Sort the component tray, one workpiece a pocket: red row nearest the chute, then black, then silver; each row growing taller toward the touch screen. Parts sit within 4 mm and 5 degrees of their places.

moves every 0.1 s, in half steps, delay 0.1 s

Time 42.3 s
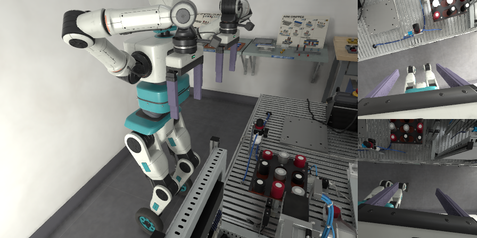C531 R503590417500600500447500415128e429531430 L545595491500600500447500415128e572543559

hold
B500500498
B501500491
B503500482
B504500474
R499500498 B505500465
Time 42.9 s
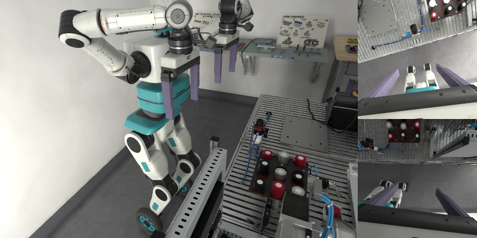C531 R499590415500600500443500418128e426531431 L543595488500600500444500417128e573543556

L499500498 B507500457
R497500500 B508500450
B509499444
B509499437
B510499432
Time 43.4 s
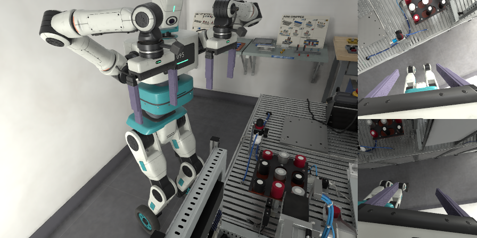C531 R478590409500600500429500429128e411531437 L535595472500600500429500429128e576543536

B511499428
B512499424
B512500421
R498500501 B512500419
R498500501 B512499419
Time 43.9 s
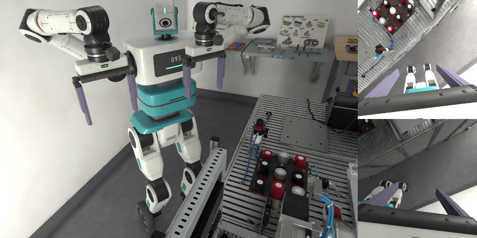C531 R444590408500600500412500452128e388531453 L517595452500600500412500452128e574543502

B512499419
B512499421
B512499423
B511499426
B511499429
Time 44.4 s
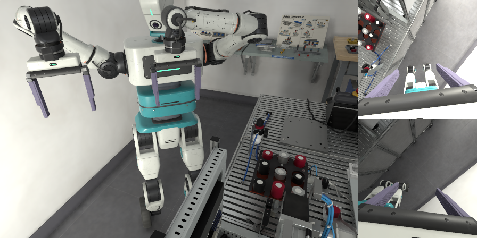C531 R409590417500600500402500481128e369531477 L492595437500600500402500481128e562543468

B510499434
B509500440
B508500447
B507500454
R502500499 B506500462
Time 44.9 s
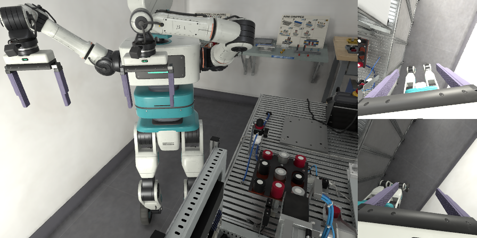C531 R386590431500600500400500504128e361531500 L471595432500600500400500504128e545543444

B505500470
B503500478
R502498499 B502500487
R502498499 L503500500 B501500495
hold
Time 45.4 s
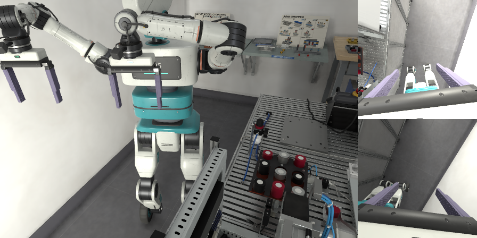C531 R378590437500600500401500513128e359531510 L463595431500600500401500513128e536543435

hold
hold
L500500500
L508504497500496500500
L518510495500490500500
L541520486500484500500
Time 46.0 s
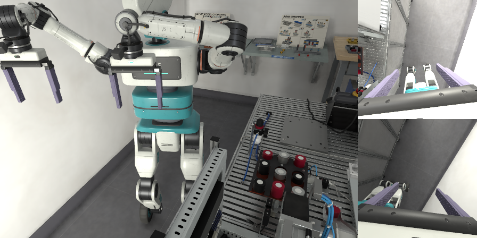C531 R378590437500600500401500513128e359531509 L464595430500600500401500511128e537543435

L566528476500476500460
L582532467500470500460
L588532462500468500460
L590530461500468500500e582520513
L590530461502468499460e578520517
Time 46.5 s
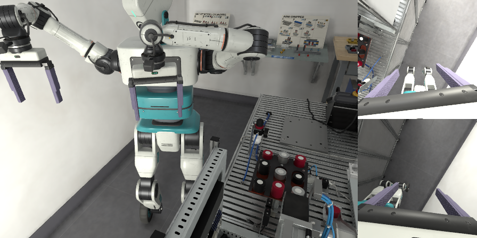C531 R378590437500600500401500513128e359531509 L482602423499600500401499488127e555548435

L589530460500468497460e571522518
L590530461500468497465e568524521
L588530462500468500500e566526525
L588532462500468500500e561526528
L588534462499468498500
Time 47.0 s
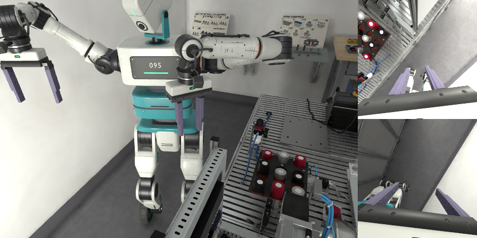C531 R378590437500600500401500513128e359531510 L506611413499600500409499458053e576555440

L588534465499468498500
L587536464499468498500
L587538461499468498500
L586540459500468500500
L585542460502468499500
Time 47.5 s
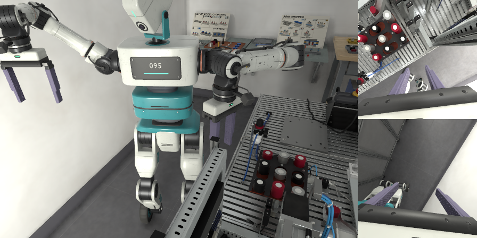C531 R378590437500600500401500513128e359531509 L530620403499600500426499433053e590563449

L585540460500468497500e524516520
L585538460499468498500e521512519
L581536463497470500500
L574534470499474498500
L553524478499480498500
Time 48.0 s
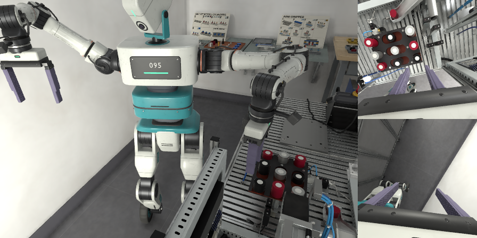C531 R378590437500600500401500513128e359531510 L553631392499600500449500414053e596569454

L530516487499488498500
L513508494499494498500
hold
hold
hold
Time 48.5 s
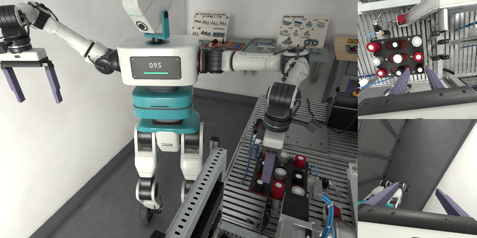C531 R378590437500600500401500513128e359531509 L562635389500600500459500409053e597571455

L492506499498504501500
L483512497500506503500
L482516498
L483516497
L489526498
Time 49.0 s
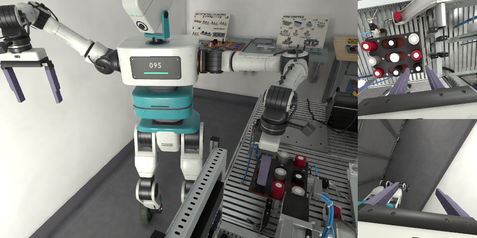C531 R378590437500600500401500513128e359531509 L558638388499600500457500410053e597571454

L496536501
L500542503
L500538500500500500471
L502526499
L502512499
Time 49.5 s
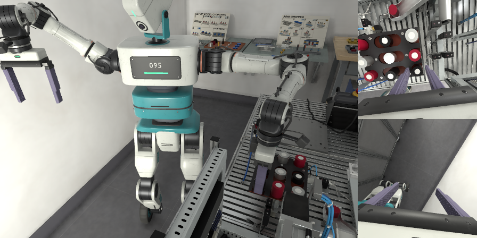C531 R378590437500600500401500513128e359531509 L557647388499600500457500410053e596574453

hold
hold
hold
hold
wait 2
L500474500e498484501
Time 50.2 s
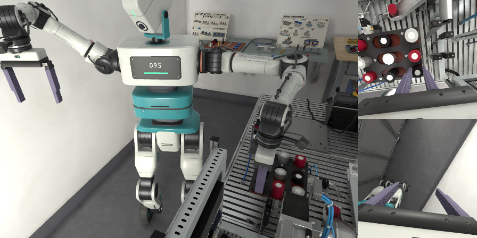C531 R378590437500600500401500513128e359531509 L558648388499600500457500410033e596575453

L501448502
L512436514
L525442529
L546462551
L561484570
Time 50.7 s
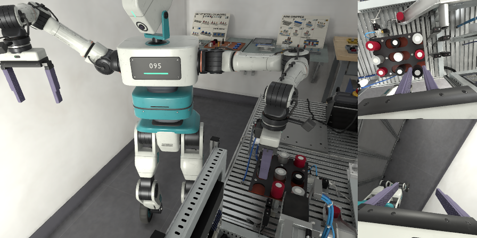C531 R378590437500600500401500513128e359531509 L561635393499600499456499410033e599571457

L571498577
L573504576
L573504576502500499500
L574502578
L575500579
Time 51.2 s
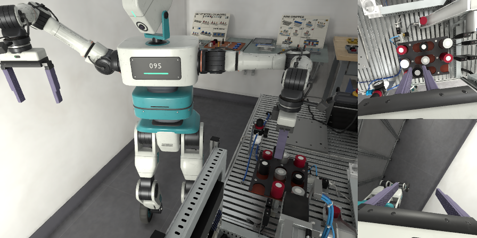C531 R378590437500600500401500513128e359531509 L581635414499600499456499410033e611578479

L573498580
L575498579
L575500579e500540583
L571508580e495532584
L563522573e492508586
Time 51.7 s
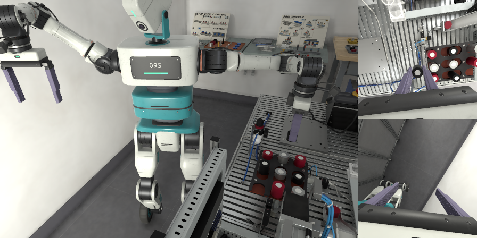C531 R378590437500600500401500513128e359531509 L601635436499600499456498410033e614589505

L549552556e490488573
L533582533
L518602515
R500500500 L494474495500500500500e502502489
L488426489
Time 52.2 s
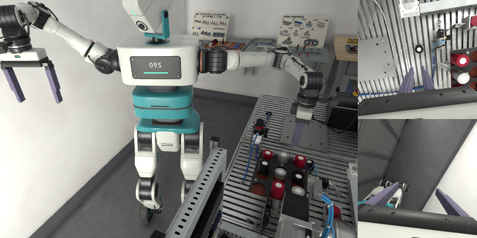C531 R378590437500600500401500513128e359531509 L610652447499600501457500410024e611588521

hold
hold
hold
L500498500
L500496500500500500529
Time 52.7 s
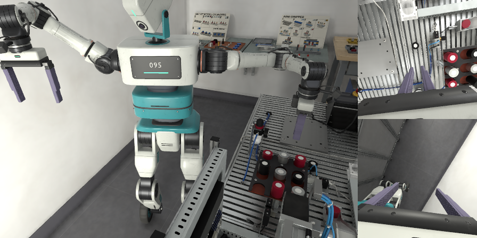C531 R378590437500600500401500513128e359531510 L609642445499600500456499410024e612589519

L500488500
L497482495
L487480482
L476482466
L463490443500500497500
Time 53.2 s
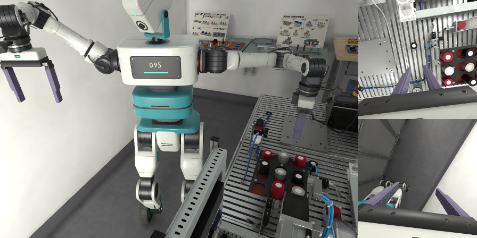C531 R378590437500600500401500513128e359530510 L607638443499600500456499410052e612588517

L450498425
L442500414500500500500
L441498412
L442498414
L444500413
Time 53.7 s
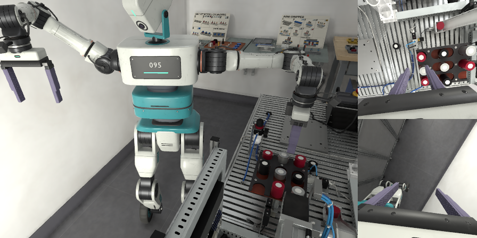C531 R378590437500600500401500513128e359530510 L593638421500600501457501410053e614582495

L442502414
L445504421
L460506443
L476506466
L491504484
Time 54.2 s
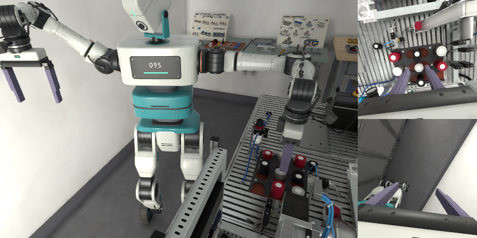C531 R378590437500600500401500513128e359530510 L580639401500600501456501410053e608579471

hold
L500500500
hold
L501504502
L501520504
L499534506e503500508
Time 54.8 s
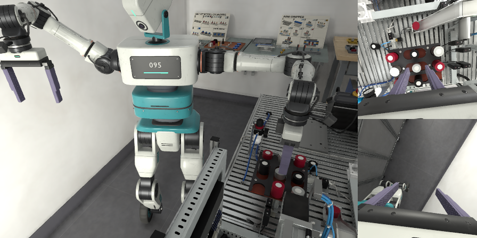C531 R378590437500600500401500513128e359530510 L579639400500600500456500410053e607579470

L500540503
L500534500500500500471
L501522502
L500510500
hold
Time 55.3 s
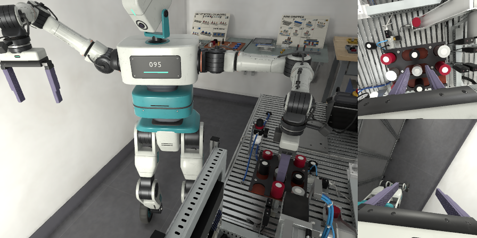C531 R378590437500600500401500513128e359530510 L579648401500600500456500410053e607579470

hold
hold
hold
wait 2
L498474501
L496448501
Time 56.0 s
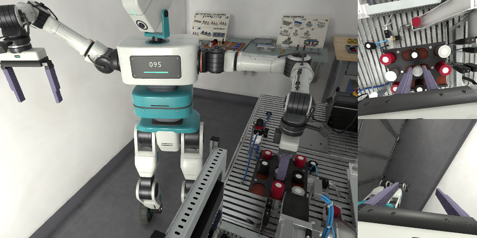C531 R378590437500600500401500513128e359530510 L579648401500600500456500410034e607580470

R500500500 L488436494
L474440484
L453462472
L438488463e469484449
L430508459e465486446
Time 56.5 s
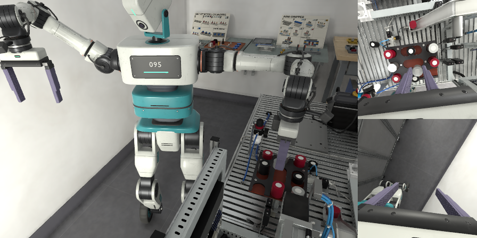C531 R378590437500600500401500513128e359530509 L573634398500600500456500410034e605577465

L431516461
L448522471
L469522480
L486514490
hold
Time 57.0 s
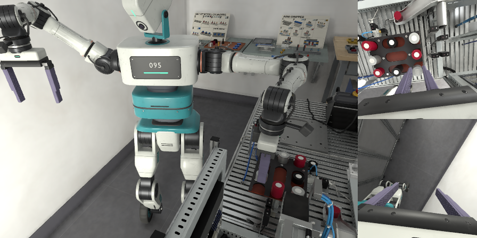C531 R378590437500600500401500513128e359530509 L558639389500600500456500410034e596575453

hold
L500498500
L499502498
L500516497
L500532497
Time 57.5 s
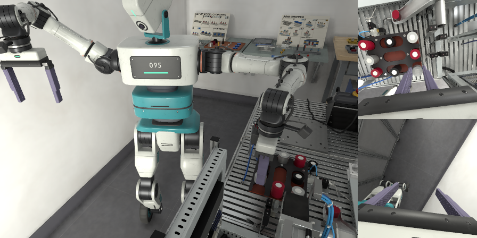C531 R378590437500600500401500513128e359531509 L557639388500600500456500410034e596576453

L500536497
L500530500
L500520500
L501512502500500500519
L501506502
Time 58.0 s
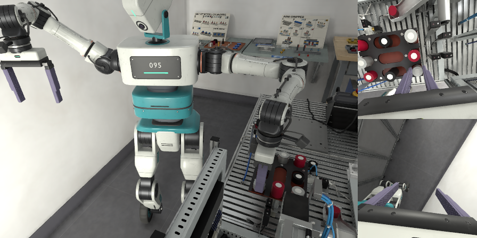C531 R378590437500600500401500513128e359531509 L558647388500600500456500410034e596578452

L500502500
hold
hold
hold
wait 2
L500480500
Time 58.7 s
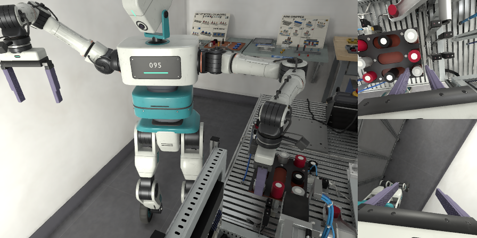C531 R378590437500600500401500513128e359531509 L558648388500600500456500410053e596579452

L502460503
L510450518
L518456536
L529476563e539494556
L537496581e547500574
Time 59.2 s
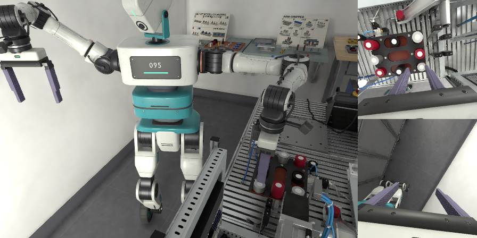C531 R378590437500600500401500513128e359531509 L560638394500600500456500410053e599576456

L535506571
L523506547
L510504522
hold
L501500502
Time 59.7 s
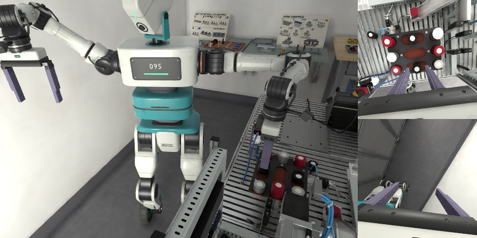C531 R378590437500600500401500513128e359531509 L567639407500600500456500410053e607578470

R500500500
L500504500
L500518500
L500534500
L500540500
L501536502500500500471
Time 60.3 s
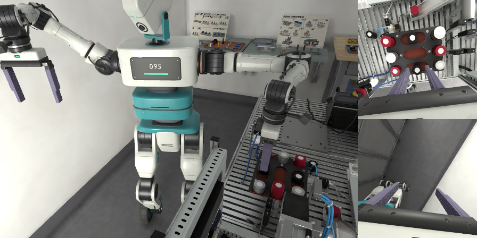C531 R378590437500600500401500513128e359531509 L567643407500600500456500410053e607578470

L500524500
L500512500
hold
hold
hold
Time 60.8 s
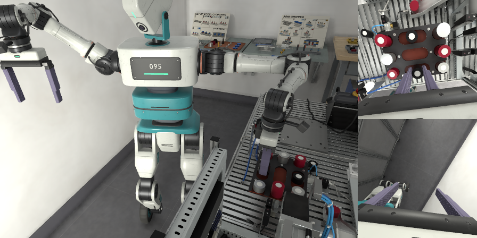C531 R378590437500600500401500513128e359531509 L567648407500600500456500410034e607580470

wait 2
L502474499
L504448499
L511436495
L523442491
L539472482500500500500
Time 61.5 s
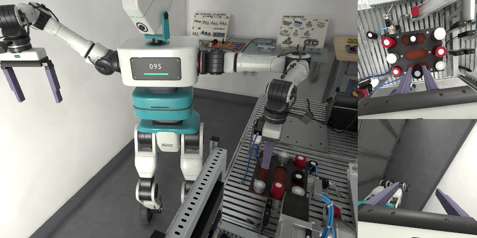C531 R378590437500600500401500513128e359531509 L568639407500600500456500410034e607578471

L552504476
L546520478
L530520484
L514512492
L503504498
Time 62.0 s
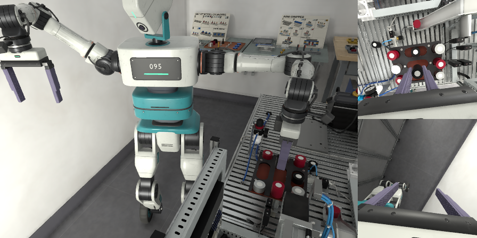C531 R378590437500600500401500513128e359531509 L579639402500600500457500410034e608579471

hold
hold
L497518500
L497534500
L500538500
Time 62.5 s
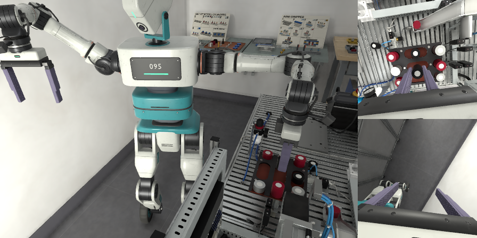C531 R378590437500600500401500513128e359531509 L579641402500600500457500410034e608579471

L502532499
L500522500
L500512500500500500519
L500506500
hold
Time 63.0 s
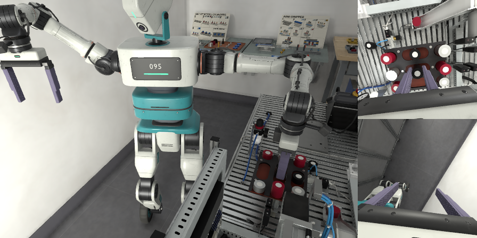C531 R378590437500600500401500513128e359531509 L579648401500600500456500410034e608581471

hold
hold
hold
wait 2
L500480500
L500458500e498486501
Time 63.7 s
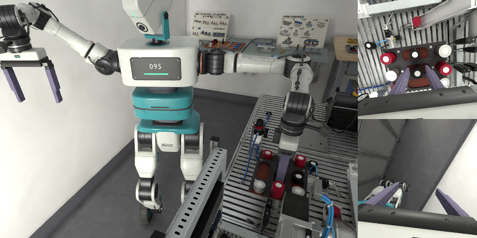C531 R378590437500600500401500513128e359531509 L579648401500600500456500410053e608581471

L501448504
L505450511
L515472529
L524492549
L531504566
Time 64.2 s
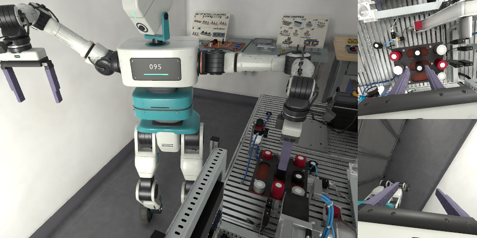C531 R378590437500600500401500513128e359532509 L580637405500600500456500410053e609579474

L534506569
L528506554
L517504535
L507504517
L503502505
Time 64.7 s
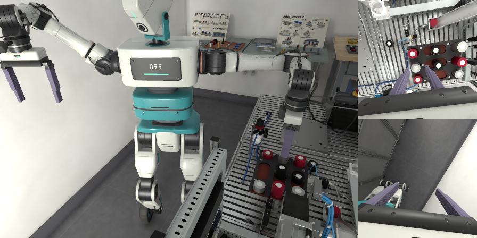C531 R378589437500600500401500513128e359532509 L588638419500600499456499410053e613583489

hold
hold
L499518498
L500534500
L502540499
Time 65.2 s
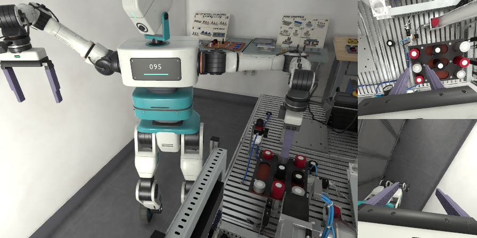C531 R378590437500600500401500513128e359532509 L588640420500600500456500410053e613583490

L502538499500500500471
L500526500
L500512500
hold
hold
